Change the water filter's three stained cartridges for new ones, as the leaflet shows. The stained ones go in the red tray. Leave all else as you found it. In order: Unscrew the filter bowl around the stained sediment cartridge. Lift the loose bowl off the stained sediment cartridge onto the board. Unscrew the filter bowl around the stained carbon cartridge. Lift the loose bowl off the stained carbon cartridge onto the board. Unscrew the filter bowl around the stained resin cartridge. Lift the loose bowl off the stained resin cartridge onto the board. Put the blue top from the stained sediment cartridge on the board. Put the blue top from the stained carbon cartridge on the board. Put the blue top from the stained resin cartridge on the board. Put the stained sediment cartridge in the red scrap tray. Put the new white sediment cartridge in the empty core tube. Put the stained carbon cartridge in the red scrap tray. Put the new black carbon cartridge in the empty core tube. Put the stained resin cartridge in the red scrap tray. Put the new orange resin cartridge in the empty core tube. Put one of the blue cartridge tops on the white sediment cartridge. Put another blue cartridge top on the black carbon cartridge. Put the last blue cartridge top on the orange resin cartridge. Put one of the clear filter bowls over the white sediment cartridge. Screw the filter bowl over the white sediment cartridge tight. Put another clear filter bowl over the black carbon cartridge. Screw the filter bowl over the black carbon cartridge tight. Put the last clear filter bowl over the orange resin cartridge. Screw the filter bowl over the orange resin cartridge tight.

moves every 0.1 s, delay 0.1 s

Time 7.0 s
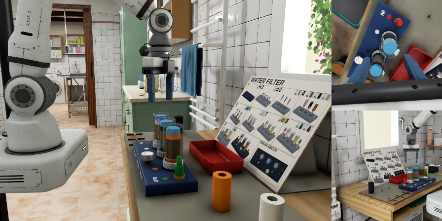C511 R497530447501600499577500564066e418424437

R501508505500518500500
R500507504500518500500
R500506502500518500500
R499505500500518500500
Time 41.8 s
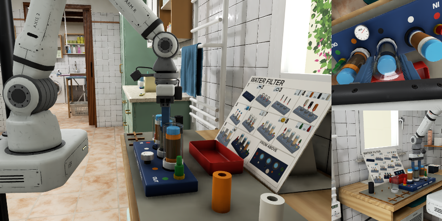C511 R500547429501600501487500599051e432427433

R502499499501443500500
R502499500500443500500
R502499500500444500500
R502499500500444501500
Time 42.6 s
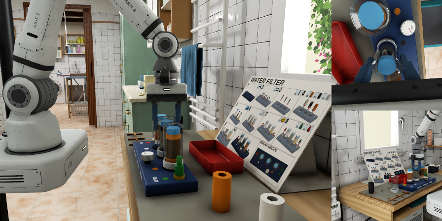C511 R501547427499600501401499489051e432427433

R502499500500444500500
R501499500500448500515
R501499500500467500509
R501499500500487500500
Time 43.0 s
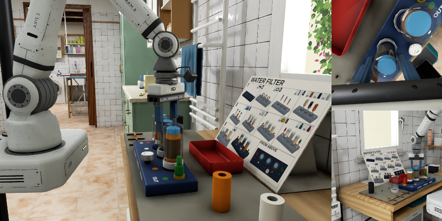C511 R502547427499600500445499416057e432427433

hold
hold
hold
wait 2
R499500500500523500500
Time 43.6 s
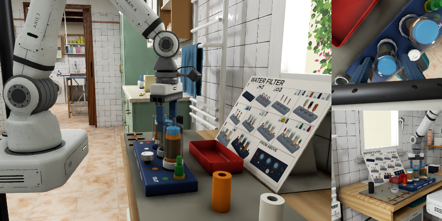C511 R502546427499600500450500414060e432427433

R499499500500547501500
R499499500500556501500
R500499500500556500500
R500500500500556500500
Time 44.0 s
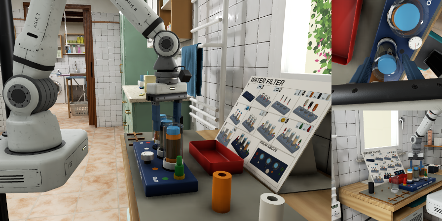C511 R501546427498600501412499452060e432427433

R500500500500557500500
R500500500499557500500
R500500500499556500500
R500500500500556500500
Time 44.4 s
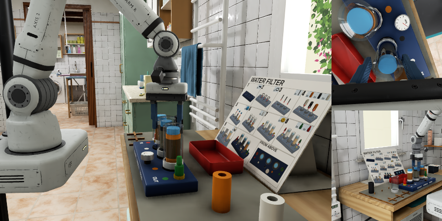C511 R500546428500600501409499542060e432427433

R500501499501556500500
R500500499500556500500
R500500500500557501500
R500499501500557500500
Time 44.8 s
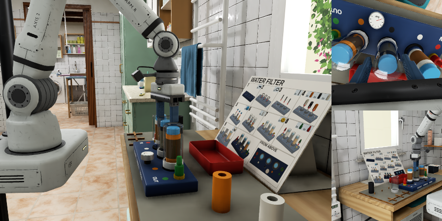C511 R500546428501600501460499592060e432427433

R499499500500556500500
R499499500500556500500
R500500500500557500500
R500501500500557500500
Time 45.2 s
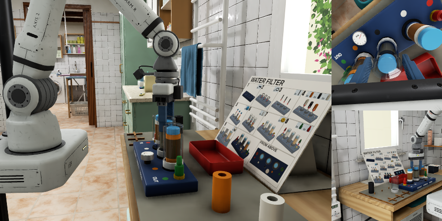C511 R501546429501600500551499586060e432427433

R500500500500556500500
R500499500500556500500
R500499500500556500500
R500499500500556500500
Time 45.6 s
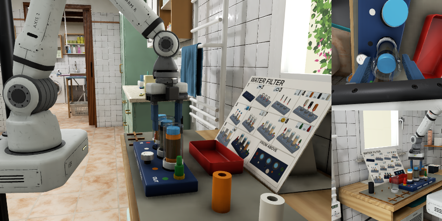C511 R502546429501600499595499530060e432427433

R500500500500557500500
R500500500500557500500
R500500500500556500500
R500499500500556500500
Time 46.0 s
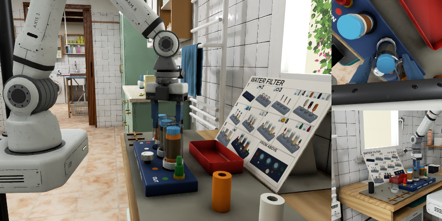C511 R503546428500600499581500441060e432427433

R500500500500553500500
R500500500500533500500
R500500500500512500500
hold
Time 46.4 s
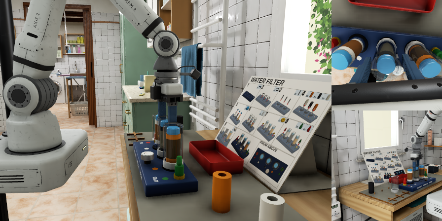C511 R502546427499600499533500406060e432427433

R500500500500500500482
hold
hold
hold
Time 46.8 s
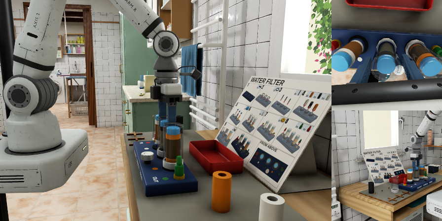C511 R502546427499600500532500405052e432427433

hold
hold
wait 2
R500500499500477500500
R499500499500453500500
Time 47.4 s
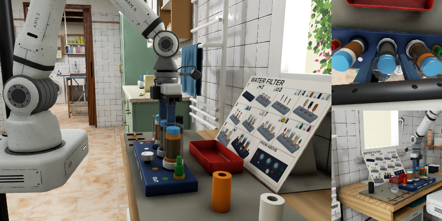C511 R502546428499600499536500407051e432427433

R500500499500444500500
R500500499500443500500
R500500499500443500500
R500500499500443499500
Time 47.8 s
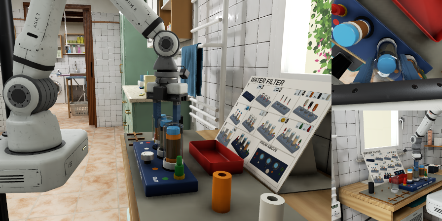C511 R502546429500600499592500461051e432427433

R500500499500443499500
R500500499500442500500
R500500499500442500500
R500500499501443500500
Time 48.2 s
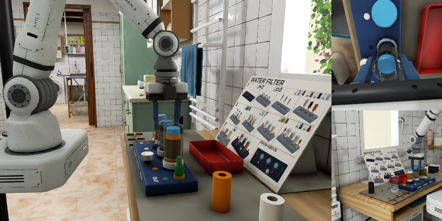C511 R502546429501600499595500533051e432427433

R500500499501443500500
R500500499501443500500
R501500499501443500500
R501500500501443500500
